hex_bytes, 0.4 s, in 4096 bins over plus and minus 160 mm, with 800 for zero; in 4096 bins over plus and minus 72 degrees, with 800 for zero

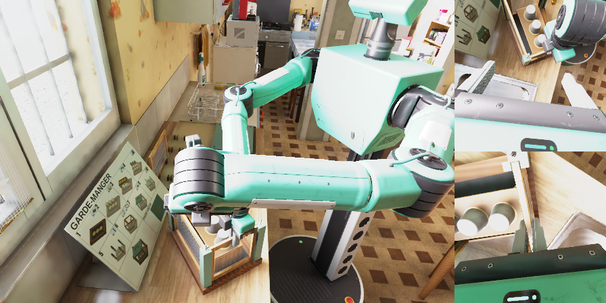R 46 664 529, 0 100 0, 52 0 -85, 7. L -31 433 415, -1 85 52, 100 0 2, 110. Base. Camera 837, 2 56 83, 100 -4 0

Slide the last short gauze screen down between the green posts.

7F87FB8058017FF800C8180080080080080080000E800800800
